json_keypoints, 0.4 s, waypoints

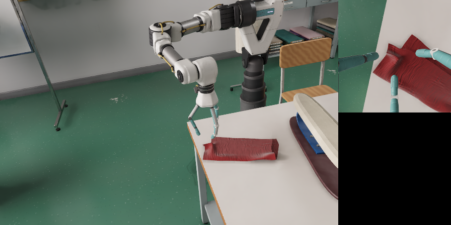R 553 -442 83, 0 0 -100, 25 97 0, 69, tips 0 -42 200, 46 27 200, -23 13 199. Base. Camera 1452 -664 787, -84 7 -53, 16 98 -13
{"arm": {"points": [553.0, -442.2, 203.0, 541.7, -485.1, 83.0, 564.1, -399.4, 82.9], "thumb": [0.0, -42.1, 199.6], "index": [46.0, 26.9, 199.7], "middle": [-23.3, 13.1, 199.3]}, "base": [0.0, 0.0, 0.000]}

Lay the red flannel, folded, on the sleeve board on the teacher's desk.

{"arm": {"points": [572.2, -461.5, 173.3, 572.3, -508.4, 54.4, 574.9, -420.1, 52.3], "thumb": [0.0, -42.3, 199.6], "index": [46.5, 26.3, 199.5], "middle": [-23.4, 13.0, 199.3]}}
